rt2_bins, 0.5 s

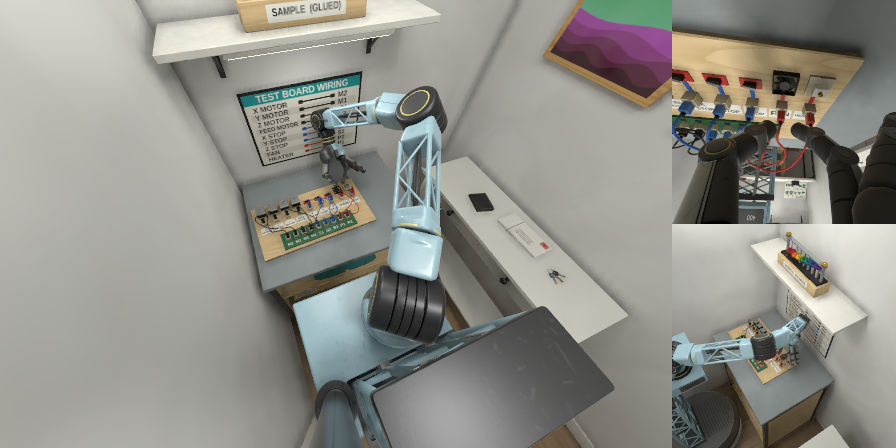R 702 -115 100, -54 -5 -84, 10 -99 -1, 19, tips 0 -22 176, 30 125 157, 0 19 178, -30 124 157. Base. Camera 5 177 899, 50 -20 -84, -37 -93 0

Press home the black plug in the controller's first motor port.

0 122 135 164 132 92 141 238 128 131 128 128 128 128 128 125 127 128 129 128 128 128 128
